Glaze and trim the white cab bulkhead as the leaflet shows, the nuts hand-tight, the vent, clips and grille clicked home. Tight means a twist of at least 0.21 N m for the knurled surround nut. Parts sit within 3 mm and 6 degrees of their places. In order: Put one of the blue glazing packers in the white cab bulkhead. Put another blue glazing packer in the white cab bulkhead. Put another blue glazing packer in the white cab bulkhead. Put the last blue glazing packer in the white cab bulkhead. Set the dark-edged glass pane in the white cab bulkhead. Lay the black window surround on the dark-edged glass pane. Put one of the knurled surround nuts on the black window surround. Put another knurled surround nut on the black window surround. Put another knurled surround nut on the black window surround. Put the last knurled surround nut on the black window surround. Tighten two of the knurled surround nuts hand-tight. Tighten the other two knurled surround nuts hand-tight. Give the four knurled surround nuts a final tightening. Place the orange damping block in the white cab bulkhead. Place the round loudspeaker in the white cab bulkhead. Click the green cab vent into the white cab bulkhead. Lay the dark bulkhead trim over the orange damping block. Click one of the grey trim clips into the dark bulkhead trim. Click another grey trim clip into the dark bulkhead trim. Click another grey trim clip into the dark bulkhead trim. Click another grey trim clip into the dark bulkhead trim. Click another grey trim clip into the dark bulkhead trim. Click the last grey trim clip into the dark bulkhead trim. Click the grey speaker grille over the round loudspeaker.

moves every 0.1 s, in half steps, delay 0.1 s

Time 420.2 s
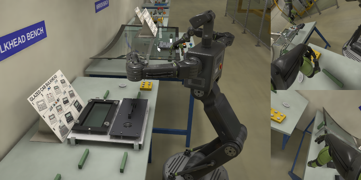C526 R582661763500600500407500537081t515499625i524594626m507595625r490540566l479540559e679627744 L510676662502600503436504423006t518468606i518440608m507455563r490457555l478458550e496627569

L468498393500476500500
L466496392500478500500
L467498395497478500500
L465498396497476500500
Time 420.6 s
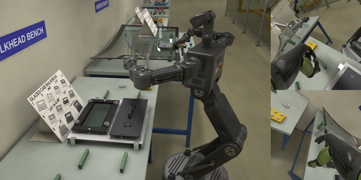C526 R582661763500600500407500537081t515499625i524594626m507595625r490540566l479540559e679627744 L502676638502600504451504413006t518468606i518440608m507455563r490457555l478458550e506628545

L464498398498476499500
L464500398500476500500
L462500396500476500500
L462498396498476499500
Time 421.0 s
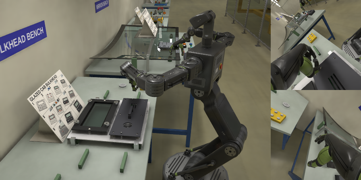C526 R582661763500600500407500537081t515499625i524594626m507595625r490540566l479540559e679627744 L494676616501600504468504405006t518468606i518440608m507455563r490457555l478458550e521629528

L462498394497476500500
L463500392499476502500
Re502500501 L464500395500476500500e553508472
L464500398498476499500
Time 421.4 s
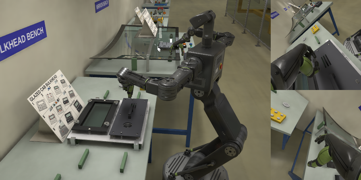C526 R582661763500600500407500537081t515499625i524594626m507595625r490540566l479540559e679627744 L486676593501600504486504401006t518468606i518440608m507455563r490457555l478458550e535629518

L464498398498476499500
L465496396500478500500
L465496393499476502500
L468498393497476500500
